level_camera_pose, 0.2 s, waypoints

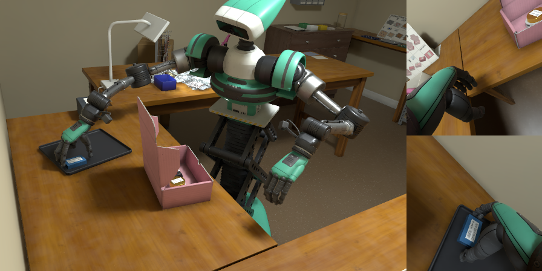R -405 677 1078, 0 100 0, -77 0 -64, 87, tips 15 -4 125, 24 98 126, 6 97 125, -9 40 66, -21 39 60. L 267 609 845, 1 100 0, 79 -1 61, 47, tips 15 -16 125, 21 -78 126, 4 -78 125, -13 -78 122, -27 -80 109. Base. Camera 1525, 4 46 89, 100 -8 0
R399669519500600500423500436087t500500500i500500500m500500500r500500500l500500500 L567652461501600500579499561047t500500500i500500500m500500500r500500500l500500500 B500500500

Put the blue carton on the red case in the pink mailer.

R400670520500600500423500436087 Lr501499500
